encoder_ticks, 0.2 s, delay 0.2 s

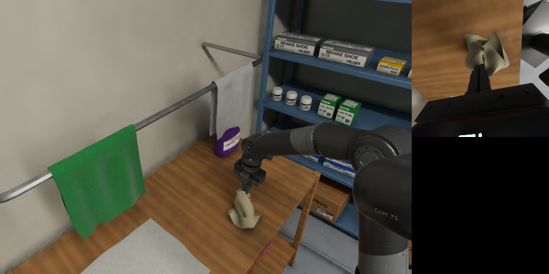R joints -5 17 25 109 -8 51 -103, 516 228 973, 5 5 -100, -70 -71 -8, 2. Camera -207 417 1760, 81 -5 -59, -7 -100 -2
1995,2243,2328,3291,1962,2630,877,2

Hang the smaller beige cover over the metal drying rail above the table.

1933,2290,2323,3324,1921,2592,964,0
